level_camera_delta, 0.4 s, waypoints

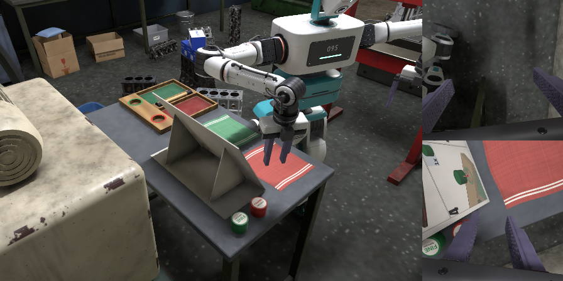R 199 662 782, -2 99 13, 98 0 21, 42. L 759 669 1083, 0 100 0, 75 0 -66, 128. Base. Camera 816, 0 60 80, 100 0 0

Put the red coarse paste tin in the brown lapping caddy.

R477541431515500503533 L500500500500500500500 B500500500
